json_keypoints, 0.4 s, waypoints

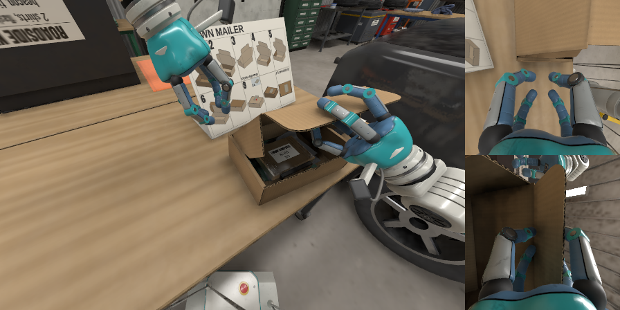R 384 -149 1013, 59 73 33, 27 -57 77, 32, tips 0 -22 123, 22 0 123, 0 23 123, -25 0 124. L 401 33 996, -2 -42 -91, -31 -86 41, 31, tips 0 22 123, 23 0 123, 0 -22 123, -23 0 123. Base. Head 0 48. Camera 154 0 1148, 67 0 -74, 0 -100 0
{"right": {"points": [312.4, -236.8, 973.0, 376.6, -134.0, 992.8, 390.8, -163.6, 1032.8], "thumb": [0.0, -22.2, 123.1], "index": [22.3, 0.0, 122.9], "middle": [0.0, 23.0, 123.1], "ring": [-25.5, 0.0, 124.3]}, "left": {"points": [403.5, 83.6, 1104.5, 393.5, 11.2, 1006.0, 409.1, 55.1, 985.4], "thumb": [0.0, 22.1, 123.3], "index": [22.9, 0.0, 123.0], "middle": [0.0, -22.2, 123.0], "ring": [-22.7, 0.0, 123.0]}, "base": [0.0, 0.0, 0.000], "head": [-0.001, 0.838]}

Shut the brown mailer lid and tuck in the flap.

{"right": {"points": [328.8, -228.1, 937.3, 383.1, -130.4, 987.7, 386.6, -164.0, 1024.4], "index": [22.3, 0.0, 122.5], "middle": [0.0, 21.0, 123.1], "ring": [-17.7, 0.0, 122.0]}, "left": {"points": [403.5, 83.4, 1104.4, 393.5, 11.0, 1005.8, 409.1, 55.0, 985.2], "thumb": [0.0, 22.7, 123.4], "index": [23.6, 0.0, 123.0], "middle": [0.0, -23.1, 123.0], "ring": [-23.1, 0.0, 123.1]}}
